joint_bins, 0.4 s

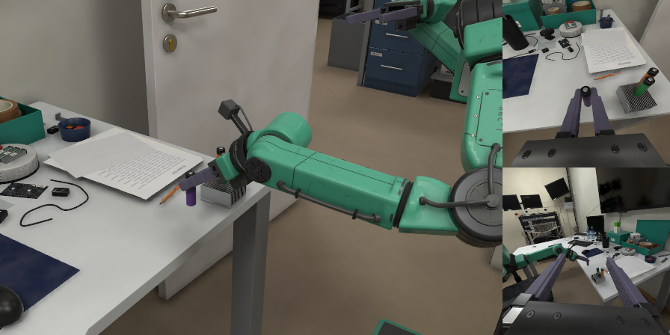R joints -16 16 20 134 -80 76 -43, 345 -75 346, 38 92 -7, 90 -38 -22, 80. L joints -23 36 20 109 -132 41 -11, 490 329 102, 80 -3 -59, -4 -100 -1, 17. Torso joints 741. Camera 0 953 550, 45 -76 -47, -85 -52 4

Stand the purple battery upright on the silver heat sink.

128 128 128 128 128 128 128 255 134 109 102 156 91 142 145 0 128
